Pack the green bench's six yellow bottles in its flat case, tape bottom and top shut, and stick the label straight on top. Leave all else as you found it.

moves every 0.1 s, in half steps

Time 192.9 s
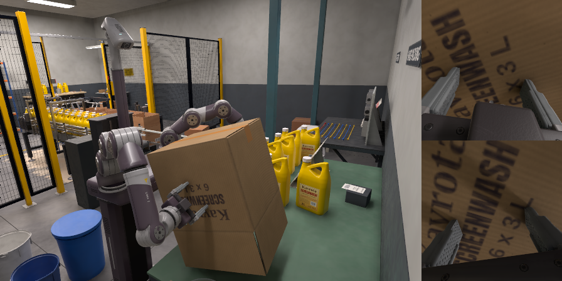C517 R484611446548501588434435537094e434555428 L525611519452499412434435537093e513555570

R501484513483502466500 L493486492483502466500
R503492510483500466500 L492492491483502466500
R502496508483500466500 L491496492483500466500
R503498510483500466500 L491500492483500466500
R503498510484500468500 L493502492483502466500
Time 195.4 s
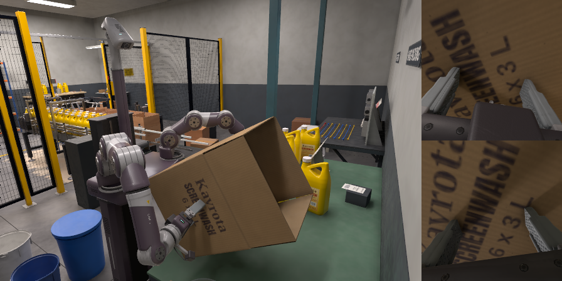C517 R483629446550500587459588524094e435568425 L524628520451499413459588523093e517569570

R502518511481496467500 L493518492483500466500
R503518510481496467500 L495520491483500466500
R503520510481496467500 L492522493484498468500
R500522512481498467500 L492522493484498468500
R500522512481498467500 L495524491484500468500
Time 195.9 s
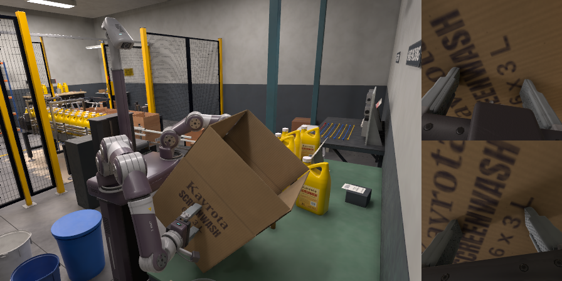C517 R484634446550500587488599507094e436574424 L524634520451499413488599506093e517574570

R500522512481498467500 L494524490484500468500
R502524511481498467500 L491524492484498468500
R500524512481498467500 L492524493484498468500
R503524510481496467500 L495524491484500468500
R503528510481496467500 L495528491484500468500
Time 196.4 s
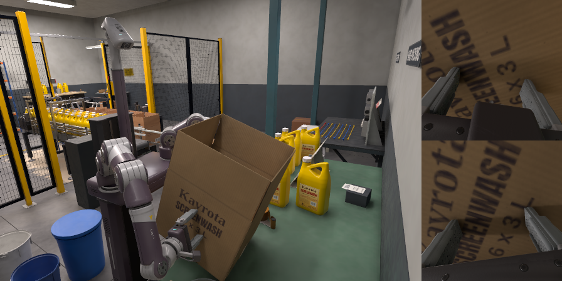C517 R484641446549500587519597489094e436580423 L524641520450499413519597488093e518581570

R502538511481498467500 L493538492484498468500
R498546513482500469500 L493546492484498468500
R502550511482498469500 L493552492484498468500
R502548511486498476500 L495546491488498475500
R502538511 L495538491
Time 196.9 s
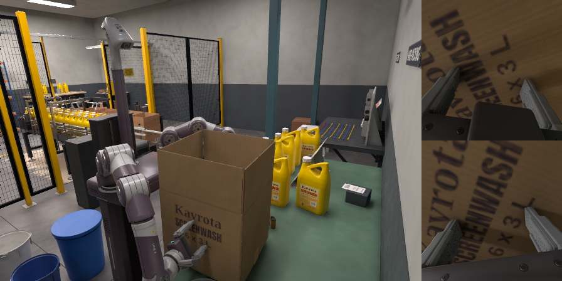C517 R484653446549500587544586475094e437592423 L524653520450500413544586474093e519592570

R502528511 L493528492
R502522511 L493522492
R500514512 L495514491
L495506491
R502504511
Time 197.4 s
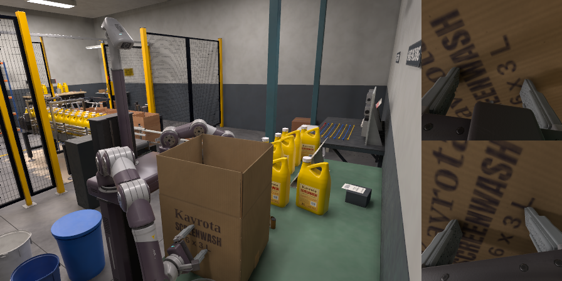C517 R483657447550500587544586474094e437596423 L524657520450500413544586474093e519597570

hold
L495500491
R494502497 L503500505
R480502474503496505500 L517500525504494502500
R474484460 L521476532
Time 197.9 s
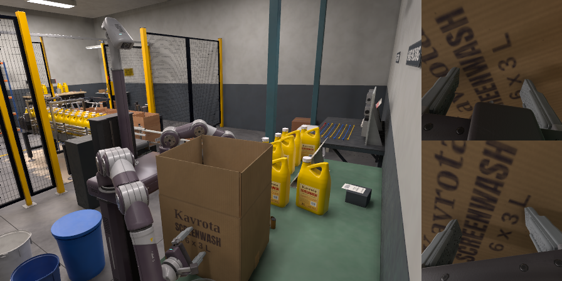C517 R481657443548500587543587476094e435598422 L526657523452500412544587476093e519598571

R476458463 L511440523
R481430476 L503412512
R488408488 L499402505
R494398494 L499400503
R497396495 L500402504
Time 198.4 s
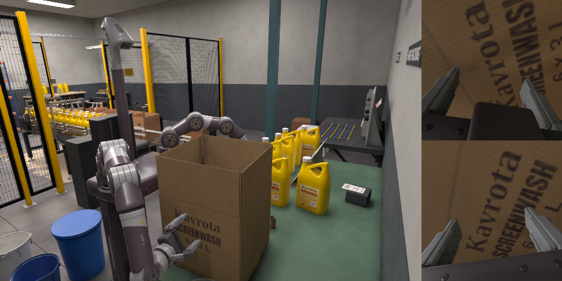C517 R478637438549501587543587476094e432582420 L527634525453501412544587477093e517579574

R495394496 L503400510
R496394498 L505400513
R496394498502498499500 L507402517
R495394496 L509402520
R496420498 L506426515
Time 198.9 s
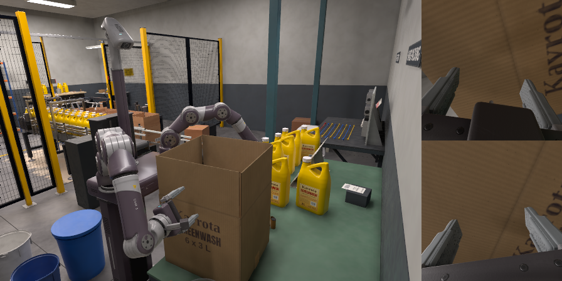C517 R478610437548501588543587476094e428560425 L530610529453501412544587477093e511559575

R497462499 L501464509
L499492503498500501500
hold
hold
hold
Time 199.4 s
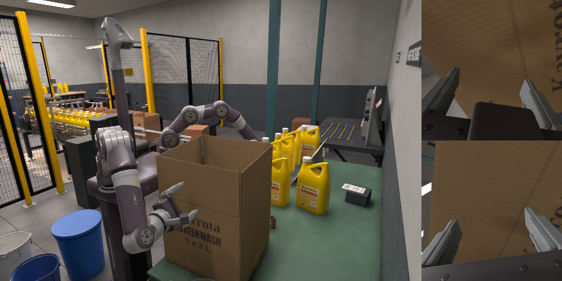C517 R478608437548500588543587477094e428557426 L530608529453500412544587477093e510557575

R497496502 L497496502
R498492501e502494499 L498492501e502494499
R498484501e502484499 L498484501e502484499
R498474501e502474499 L497474499e502474499
R498464501e502466499 L497464499e502466499
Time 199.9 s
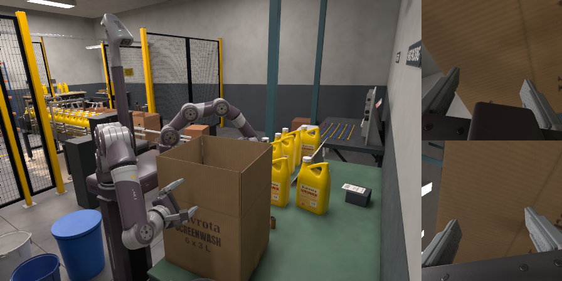C517 R478604437548500588543587477094e428554426 L530604529453500412544587477093e510554575

R498454501e502456499 L498454501e502456499
R498446501e500450500 L497446502e500450500
R498438501e499446503 L497440502e497446499
R496442500e499448503 L498442501e497448499
R496448500e500452500 L498446501e499452498
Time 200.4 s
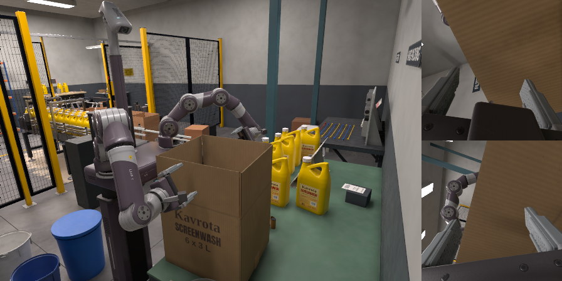C517 R477590437548500588543587477094e427540427 L530589529453500412544587477093e510540575

R498452501e500456500 L498452501e502456499
R498452501e500456500 L498454501e502456499
R498454501e502456499 L498454501e502456499
R498452501e502456499 L498452501e502454499
R498452501e502456499 L497452502e502456499
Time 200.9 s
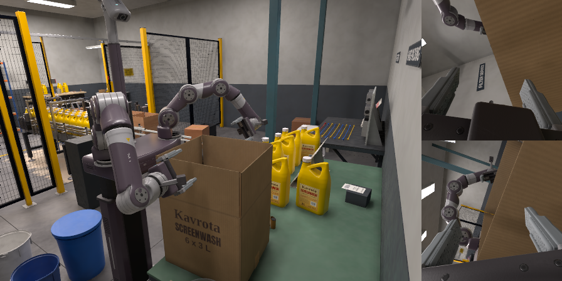C517 R478577437548500588543587477094e427528427 L530577529453500412544587477093e510528575

R497454502e500456500 L496452500e500456500
R497458502e502458499 L498456501e502458499
R498454501e502456499 L498454501e502458499
R498454501e502456499 L498454501e502458499
R498452501e500456500 L498452501e500456500
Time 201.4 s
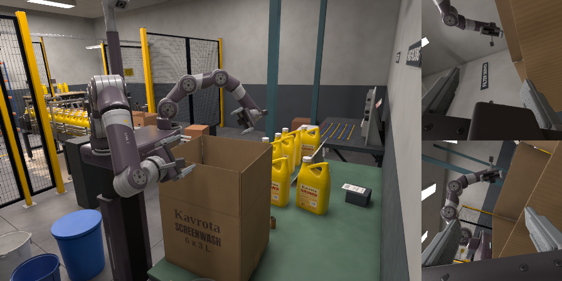C517 R478566437548500588543587477094e427516427 L530565529453500412544587477093e510516575

R496456500e500460500 L497456502e502458499
R497458499e502460499 L496458500e502460499
R498456501e502460499 L497456499e502460499
R498456501e500458500 L498456501e502460499
R497458502e502460499 L498458501e502460499
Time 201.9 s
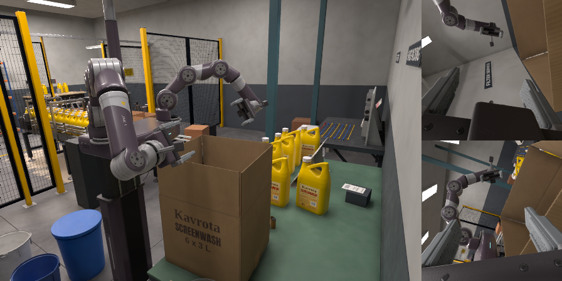C517 R478554437548500588543587477094e427505427 L530554529453500412544587477093e510505575

R497464502e502464496 L498464501e504464500
R498472501e502472496 L497472502e504472500
R498484501e502484496 L497484502e503484501
hold
hold
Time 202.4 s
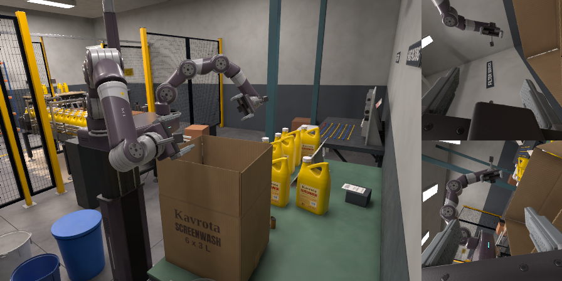C517 R478550437548500588543587477094e428499426 L530550529453500412544587477093e511499575

hold
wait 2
R498496501
R508498498499506503500
R523498491497514506500
R543498482495526512500
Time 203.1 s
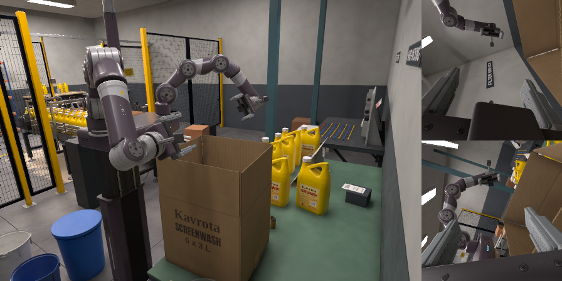C517 R480550436552502586540588474094e428498427 L530550529453500412544587477093e511499575

R562498471497540518500
R578496455501554525500
R584492433504566530500
R581490409511580535500
R567488389522592538500
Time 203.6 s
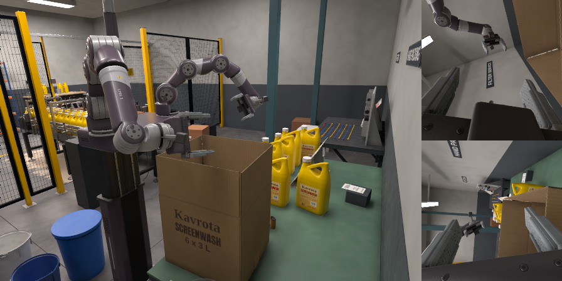C517 R500549421584516551502594466094e427489432 L530550529453500412544587477093e511499575

R541488372534604538500
R507492364544612537500
R466502370557618534500
R423514387568624530500
R386526420574626524500
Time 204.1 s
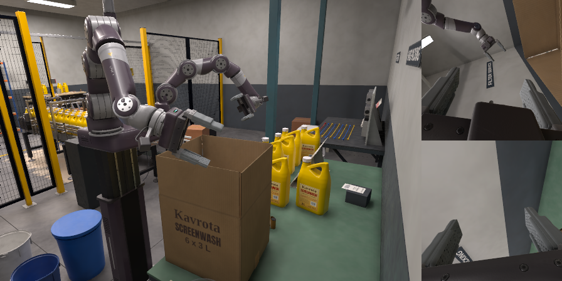C517 R499549389587542473467589531094e422475444 L530550529452500412544587477093e511499575

R362536462578624519500
R347546508581620515500
R347550552581614513500
R359546587578606510500
R376540609573596511500e476468546
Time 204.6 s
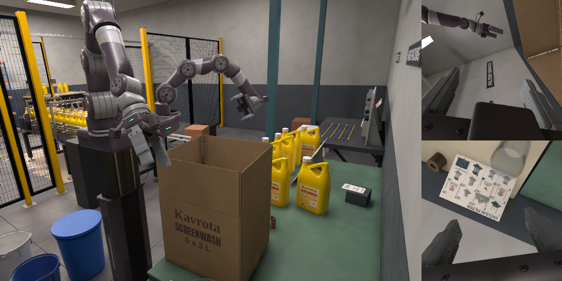C517 R463560393535581452529539587094e415462459 L530550529452500412544587477093e511499575

R398532622566584510500
R421520622558570508500 L497496499
R441512609549556509500
R459506589540542505500
R472502560528528504500
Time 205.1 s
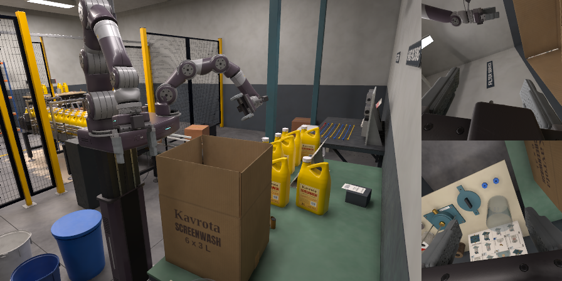C517 R444566422510598483575504566094e409458469 L530549529453500412544587477093e511499575

R486500531515514503500
hold
R497500502
hold
hold
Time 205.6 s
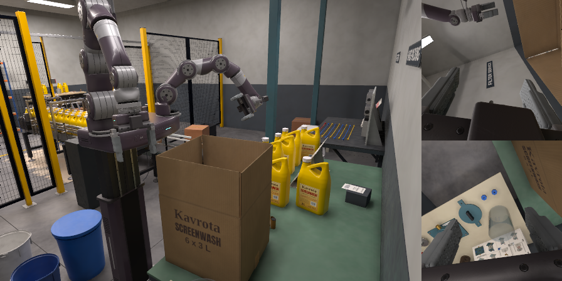C517 R443566425508599489579500561094e408458469 L530550529453500412544587477093e511499575

hold
hold
L501500497503498501500
L511506491505492501500
L527512479509484504500
L547518470514474508500
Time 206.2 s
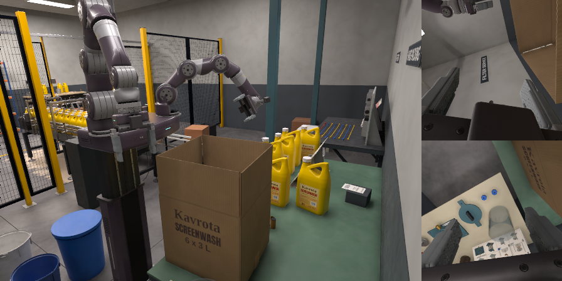C517 R443566426508599489579500561094e408458469 L534552526459504409543589485093e511499575

L567522463519464512500
L588528460522452517500
L610530462521440525500
L631532470521430532500
L647534486517418541500
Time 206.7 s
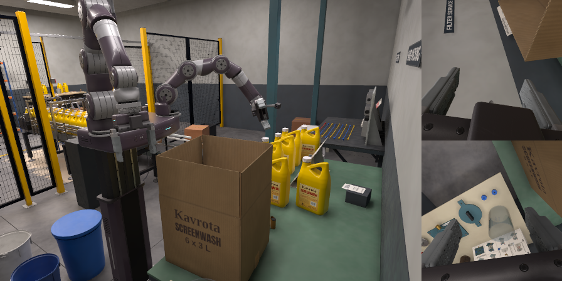C517 R443566425508599489579500561094e408458469 L562560517504518402521596518093e512500572

L656536506511406551500
L658540533503396561500
Re502498499 L651544560494388569500e492500479
L630552584483382575500e493500476
L598562605473376581500e495496475
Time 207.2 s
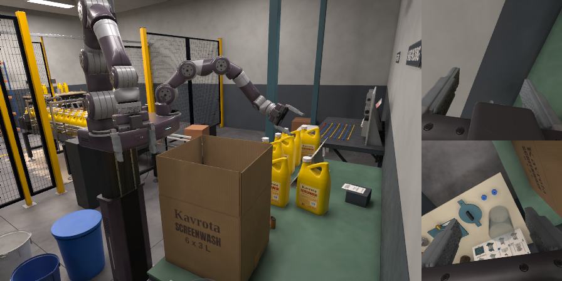C517 R443566425508599489579500561094e408458469 L600573531567539437448585498093e512501568

Re502498499 L560570615459368584500e494498474
L527570621438356585500e493498476
L497556627420348577500e496494489
L478542638407346563500e499494510
Re499504503 L465532647404344549500
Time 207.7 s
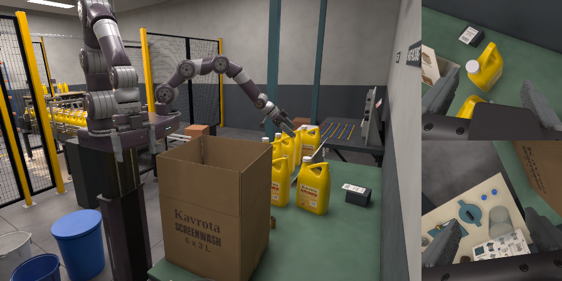C517 R443566425508599489579500561094e409457469 L603588563570571496485508401093e511500566

Re499502503 L451528647401344541500e498498545
L439526630403346536500e500494551
Re502500499 L436518604407352531500
L435514575414364527500
L442506548419374524500
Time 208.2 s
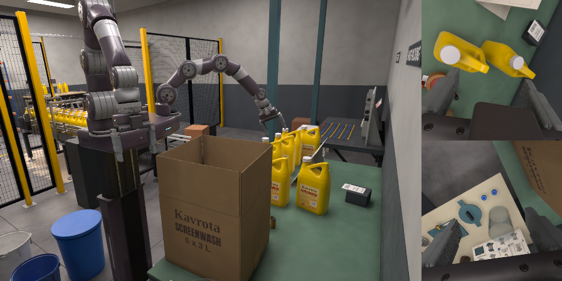C517 R443566426508599489579500561094e408458469 L588594590542591502589459482093e510498578

L452496528425388523500
L460490514431402521500
L471484505439416519500
L480482502449432516500
L486482499459446512500
